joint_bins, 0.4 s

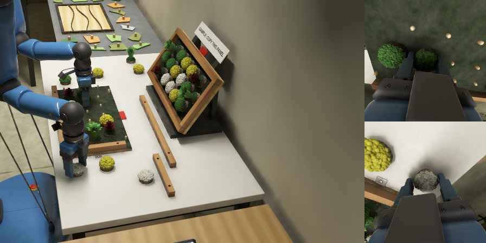R joints 51 -11 113 0 -102 -6, 258 -436 22, 0 0 -100, -70 -71 0, 61. L joints -41 -1 105 0 -103 41, 344 -9 32, 1 0 -100, 1 -100 0, 52. Torso joints 735. Base. Camera 171 -1651 1027, 29 78 -55, 95 -30 8

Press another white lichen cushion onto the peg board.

128 128 128 128 128 128 107 128 128 128 128 128 128 105 128 128 128 128
